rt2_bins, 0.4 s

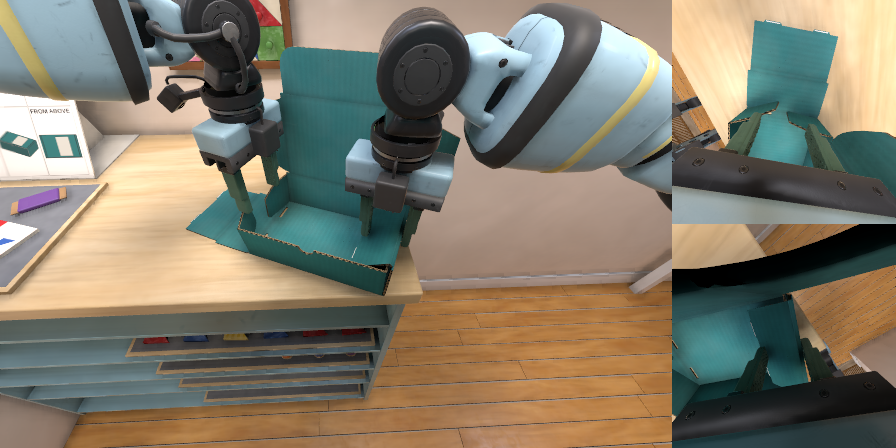R 479 -88 908, 0 0 -100, -40 -92 1, 46. L 560 99 925, 0 0 -100, 89 -46 0, 62. Base. Head -3 46. Camera 232 -4 1181, 70 -4 -72, -5 -100 0

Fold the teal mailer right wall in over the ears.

0 128 128 128 128 128 128 148 128 128 126 128 127 128 121 128 128 128 128 128
